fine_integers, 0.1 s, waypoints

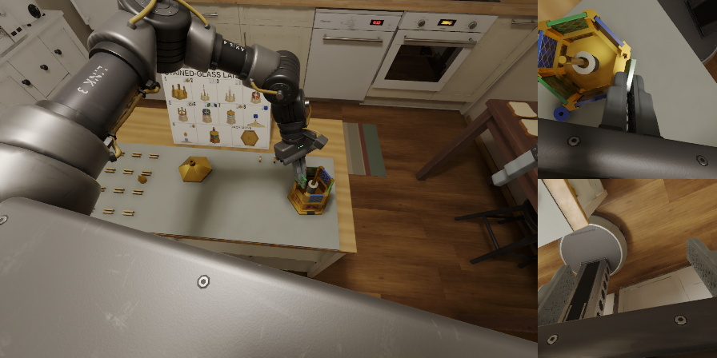R 404 -379 432, 0 0 -100, 0 -100 0, 110. L 469 13 206, -28 -30 -91, -74 67 0, 4. Base. Head 15 59. Camera 116 16 751, 49 13 -86, 26 -97 0
40373,-37865,43242,31409,-16,-6,11000,46907,1329,20573,11114,-25104,2321,387,0,0,0,2602,10332

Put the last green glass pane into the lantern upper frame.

40345,-37750,43280,31408,-15,2,11000,46633,460,19979,10611,-25312,2202,0,-2,3,5,2579,10332
